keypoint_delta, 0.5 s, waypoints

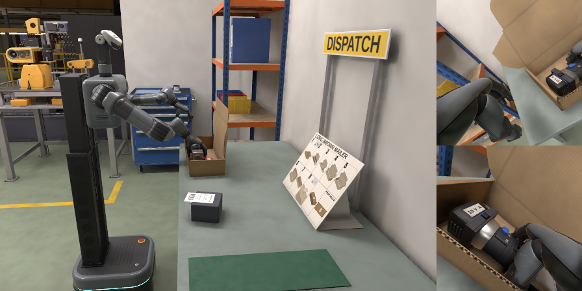R -128 646 1774, 0 100 0, 98 0 18, 70, tips 17 5 124, 28 92 125, 6 91 125, -17 98 121. L -223 508 2025, 1 100 0, -98 1 -18, 52, tips 17 -12 124, 27 -81 124, 6 -81 125, -16 -81 121. Base. Camera 1522, 0 31 95, 100 -1 0

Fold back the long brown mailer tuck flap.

R500500500504501500495501499t500499500i500497501m500498500r500493501 L500500500t500500500m500500499r500500500 B500500500
